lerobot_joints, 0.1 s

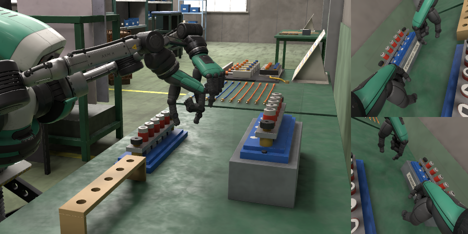R joints 141 27 -99 74 107 -65 11, 661 -29 131, 0 0 -100, 79 61 0, 22, tips 15 21 124, 15 73 125, 6 44 74, -10 40 66, -21 39 60. L joints 136 43 -90 76 107 -74 -5, 665 169 135, -1 -1 -100, -76 65 0, 22, tips 15 -21 124, 15 -73 125, 7 -44 74, -10 -40 66, -21 -39 60. Torso joints 78. Base. Camera 913 -1015 410, -26 93 -26, 96 28 0
{"right_j1.pos": 141.4, "right_j2.pos": 26.5, "right_j3.pos": -98.6, "right_j4.pos": 74.4, "right_j5.pos": 107.3, "right_j6.pos": -65.4, "right_j7.pos": 11.4, "right_grip.pos": 23, "right_thumb_x.pos": 15.2, "right_thumb_y.pos": 21.0, "right_thumb_z.pos": 123.9, "right_index_x.pos": 15.0, "right_index_y.pos": 72.8, "right_index_z.pos": 125.3, "right_middle_x.pos": 6.4, "right_middle_y.pos": 43.6, "right_middle_z.pos": 74.3, "right_ring_x.pos": -9.7, "right_ring_y.pos": 40.5, "right_ring_z.pos": 66.1, "right_little_x.pos": -21.0, "right_little_y.pos": 38.7, "right_little_z.pos": 60.0, "left_j1.pos": 135.6, "left_j2.pos": 43.2, "left_j3.pos": -89.5, "left_j4.pos": 75.5, "left_j5.pos": 107.0, "left_j6.pos": -73.6, "left_j7.pos": -5.3, "left_grip.pos": 23, "left_thumb_x.pos": 14.7, "left_thumb_y.pos": -21.0, "left_thumb_z.pos": 124.3, "left_index_x.pos": 14.9, "left_index_y.pos": -72.6, "left_index_z.pos": 125.4, "left_middle_x.pos": 6.6, "left_middle_y.pos": -43.8, "left_middle_z.pos": 74.0, "left_ring_x.pos": -9.9, "left_ring_y.pos": -40.1, "left_ring_z.pos": 66.2, "left_little_x.pos": -20.9, "left_little_y.pos": -39.1, "left_little_z.pos": 59.8, "t1.pos": 77.8, "forward.pos": 0.0, "left.pos": 0.0, "turn_left.pos": 0.0}

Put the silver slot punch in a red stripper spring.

{"done": true}
